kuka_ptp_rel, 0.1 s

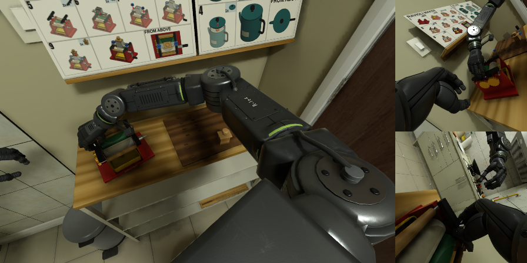R joints 81 25 -96 78 107 -34 -59, 593 17 125, 33 13 -94, -4 99 13, 11, tips 13 27 104, 17 51 105, 3 50 105, -11 46 102, -23 47 92. L joints 76 62 -86 95 133 -30 -58, 568 184 199, 23 -39 -89, -45 77 -46, 20, tips 12 -23 104, 18 -56 105, 3 -55 105, -10 -56 102, -23 -58 92. Torso joints 735. Base. Head -38 50. Camera 115 -46 601, 51 -40 -76, -62 -79 0

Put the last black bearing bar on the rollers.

R: PTP_REL {A1 -0.35, A2 -0.15, A3 -0.06, A4 -0.39, A5 0.17, A6 0.19, A7 -0.49}
R: GRIP(0.0)
R: SET_thumb({thumb_x 0.1, thumb_y -1.6, thumb_z 0.1})
L: GRIP(20.1)
